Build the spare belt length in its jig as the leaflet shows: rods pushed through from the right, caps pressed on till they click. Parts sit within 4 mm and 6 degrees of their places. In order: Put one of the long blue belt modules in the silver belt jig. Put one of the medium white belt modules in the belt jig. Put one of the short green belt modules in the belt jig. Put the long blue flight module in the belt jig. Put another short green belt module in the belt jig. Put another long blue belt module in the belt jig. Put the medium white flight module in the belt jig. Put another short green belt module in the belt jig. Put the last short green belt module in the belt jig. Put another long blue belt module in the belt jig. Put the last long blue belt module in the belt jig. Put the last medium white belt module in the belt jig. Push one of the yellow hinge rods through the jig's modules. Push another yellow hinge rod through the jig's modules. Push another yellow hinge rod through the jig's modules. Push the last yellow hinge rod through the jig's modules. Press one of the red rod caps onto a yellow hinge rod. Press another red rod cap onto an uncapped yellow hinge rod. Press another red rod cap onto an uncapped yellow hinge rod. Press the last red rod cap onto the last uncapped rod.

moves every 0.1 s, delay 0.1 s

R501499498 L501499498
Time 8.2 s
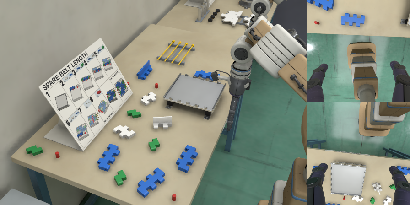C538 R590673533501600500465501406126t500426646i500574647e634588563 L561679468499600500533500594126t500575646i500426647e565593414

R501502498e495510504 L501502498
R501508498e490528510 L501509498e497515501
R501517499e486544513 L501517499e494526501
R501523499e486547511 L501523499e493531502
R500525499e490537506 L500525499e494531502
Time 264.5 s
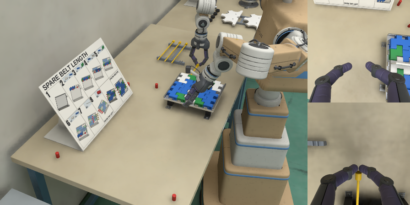C538 R554727624501600505590501456001t500490646i500508647e568632665 L529706519451586513526500597027t500522646i500478646e569626461

R499498496t500510495i500486493
R499498495t500515493i500478488
R499499495t500517492i500476487
R499499495t500516492
R499499496t500515492
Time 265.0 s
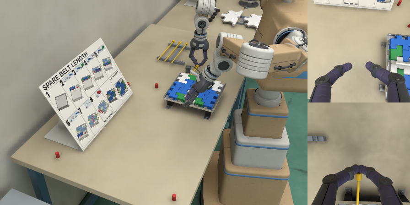C538 R553727621501600505590501456000t500494646i500505646e568632663 L529706519451586513526500597027t500522646i500478646e569626461

R499498496
R499498495
R499498495
R499499496
R499499496
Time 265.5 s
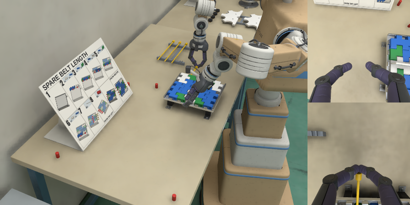C538 R552726618501600505590501456000t500494645i500505646e567632660 L529706519451586513526500597027t500522646i500478646e569626461

R499499495
R499499495
R499499495
R499499495
R498499495
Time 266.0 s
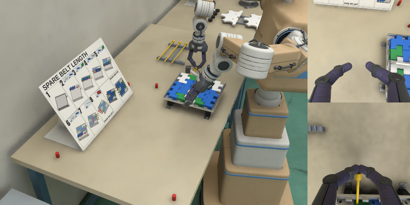C538 R551727615501600505590501456000t500494645i500505646e567632657 L529706519451586513526500597027t500522646i500478646e569626461

R498499495
R499499495
R499499495
R498499495
R498499496
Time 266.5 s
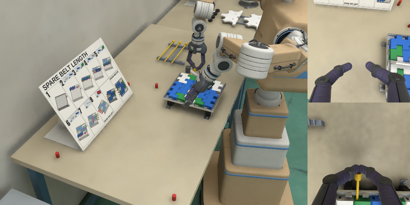C538 R549727612501600505590501456000t500494645i500505646e566633654 L529706519451586513526500597027t500522646i500478646e569626461

R499499496
R499499495
R499499494
R499499495
R499499495
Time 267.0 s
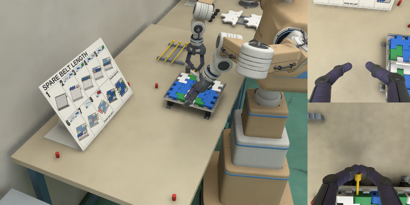C538 R548727609501600505590501456000t500494645i500505646e566633651 L529706519451586513526500597027t500522646i500478646e569626461

R499499496
R499499496
R500499496
R500499495
R499499495
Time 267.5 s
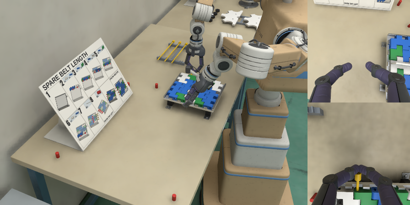C538 R547727606501600505590501456000t500494645i500505646e566634648 L529706519451586513526500597027t500522646i500478646e569626461

R499498495
R498498496
R498499496
R498499496
R499498496
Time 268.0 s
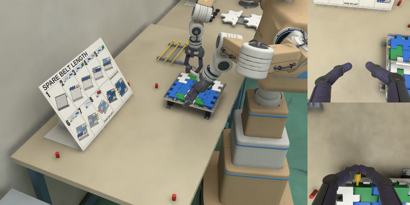C538 R545727604501600505590501456000t500494645i500505646e566634645 L529706519451586513526500597027t500522646i500478646e569626461

R499498496
R499499496
R500499497
R500499498
R500499499
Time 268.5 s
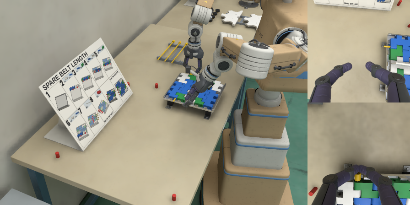C538 R544727601501600505590501456000t500494645i500505646e566634642 L529706519451586513526500597027t500522646i500478646e569626461

R500499499
R500499499
Rt500513493i500480489
Rt500508496i500486493
Rt500506497i500489495
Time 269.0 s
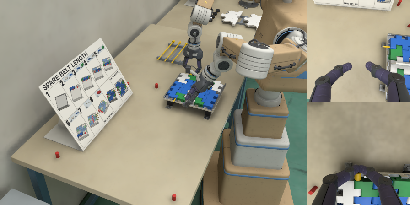C538 R543727600501600505590501456000t500494646i500505646e566634641 L529706519451586513526500597027t500522646i500478646e569626461

Rt500507497
R502498502t500507497
R505495511t500503498i500494497
R509492523t500495499i500505499e501491524
R508492538499500500500t500490500i500512500e502489537
R504493548t500490501
R498495553499499500500
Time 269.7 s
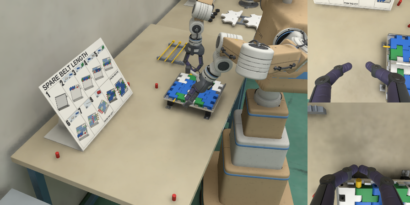C538 R545725608501600504590501456004t500489645i500509646e566631650 L529706519451586513526500597027t500522646i500478646e569626461

R495497554
R492498554t500499500
R491498552500500500500i500501500
R492498553499500500500
R494498554
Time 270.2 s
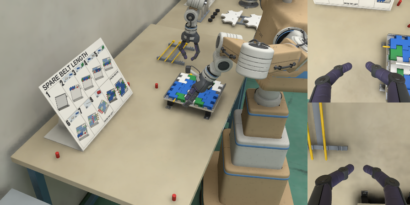C538 R542724636501600503590501457018t500482646i500517647e571630673 L529706519451586513526500597027t500522646i500478646e569626461

R494499555e516498529
R494500554500500501500e515499525
R494502554500499501500
R494505550e511511521
R495510536500500500500e505515512
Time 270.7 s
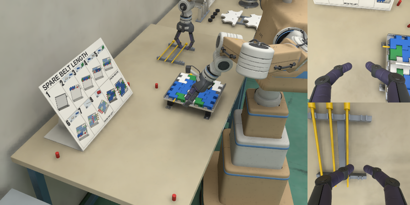C538 R538724663500600501590500457019t500482646i500517647e580629689 L529706519451586513526500597027t500522646i500478646e569626461

R495512521
R497510508
R499506501
R501504499
hold
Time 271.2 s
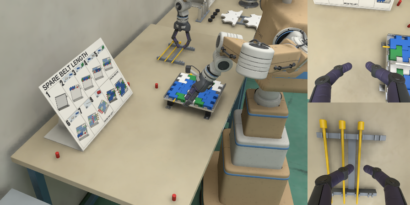C538 R536729674500600501591500457019t500482646i500517647e581635692 L529706519451586513526500597027t500522646i500478646e570626461

hold
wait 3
R501498499
hold
hold
hold
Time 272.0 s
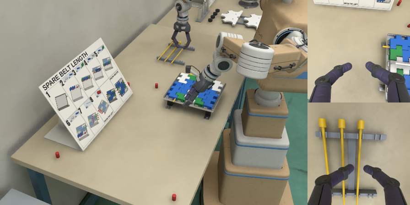C538 R536730674500600501590500457019t500482646i500517647e581635692 L529706519451586513526500597027t500522646i500478646e570626461

R502500500
R502502499
R502504498
R501505498
R501505499
R501505499
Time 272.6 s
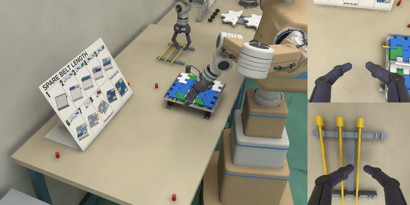C538 R536732673500600501590500457019t500482646i500517647e580636692 L529706519451586513526500597027t500522646i500478646e570626461

R500505500
R500505500
R502505500
R502504499
R502503500
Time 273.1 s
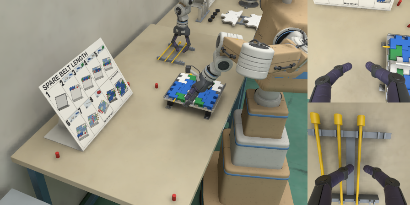C538 R536735673500600501590500457019t500482646i500517647e580638691 L529706519451586513526500597027t500522646i500478646e570626461

hold
R502499499
hold
hold
hold
R501499504
